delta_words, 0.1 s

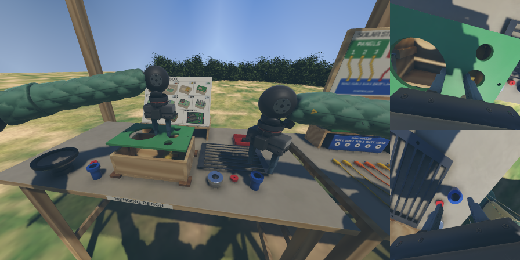R 219 289 348, 0 100 0, 60 0 -80, 58. L -134 240 481, 0 100 0, 99 0 -15, 41. Camera 397, 0 42 91, 100 0 0

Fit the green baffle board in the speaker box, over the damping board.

R down 5 near 1 tipaway 0 L down 4 near 1 tipaway 0 close 19
